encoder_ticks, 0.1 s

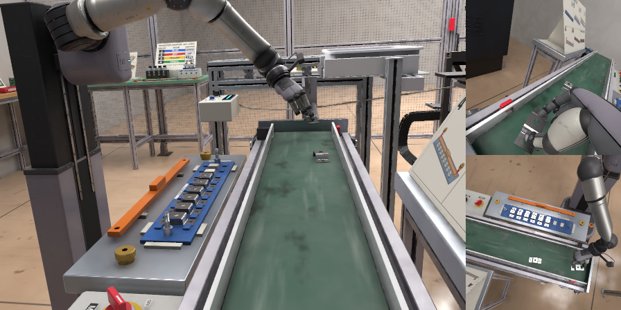R joints 108 4 40 74 77 66 -18, 638 -64 954, 46 11 -88, 25 -97 0, 15, tips 13 20 104, 13 58 105, 6 37 56, -9 34 50. Torso joints 830. Base. Camera 619 -1103 1138, -17 95 -26, 99 16 -5
3275,2092,2499,2892,2924,2800,1838,15,13,20,104,13,58,105,6,37,56,-9,34,50,830,0,0,2048

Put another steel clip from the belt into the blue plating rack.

3367,2189,2458,3100,2815,2722,1869,0,13,26,103,14,50,104,6,37,55,-9,35,49,830,0,0,2048
